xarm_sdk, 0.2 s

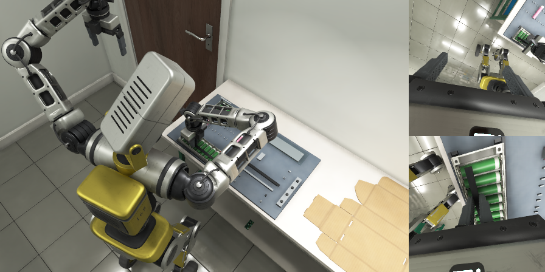R 359 -39 44, 0 0 -100, 96 -28 0, 11. L 343 283 448, 0 0 -100, 0 -100 0, 110. Base. Camera -281 -384 1076, 54 25 -80, 44 -90 2
right.set_servo_cartesian([359.5, -39.1, 44.2, 179.8, -0.1, 73.8])
right.set_gripper_position(86)
left.set_servo_cartesian([343.4, 282.5, 448.4, 180.0, 0.0, 0.0])
left.set_gripper_position(850)
base.move(0.0, 0.0, 0.0)

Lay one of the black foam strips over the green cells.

right.set_servo_cartesian([359.9, -38.2, 40.2, 179.8, -0.2, 73.8])
right.set_gripper_position(59)
left.set_servo_cartesian([343.7, 282.4, 448.3, 180.0, 0.0, 0.0])
base.move(-0.2, 0.0, 0.0)
